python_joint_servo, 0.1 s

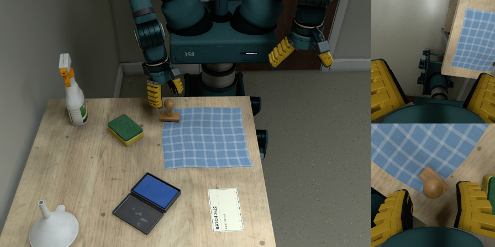R joints 5 25 2 121 -21 26 -34, 501 -188 86, 17 19 -97, 73 -68 0, 57. L joints -17 32 -8 79 -16 74 15, 598 144 267, 0 0 -100, 0 -100 0, 87. Torso joints 131. Camera 1406 -123 866, -71 -1 -70, 0 100 -2
right.servo_j([0.088, 0.428, 0.029, 2.107, -0.364, 0.446, -0.596])
right.gripper.move(0.057)
left.servo_j([-0.297, 0.551, -0.133, 1.379, -0.286, 1.291, 0.270])
left.gripper.move(0.087)
torso.move(0.131)

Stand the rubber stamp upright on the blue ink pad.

right.servo_j([0.079, 0.477, 0.011, 2.102, -0.382, 0.401, -0.579])
right.gripper.move(0.052)
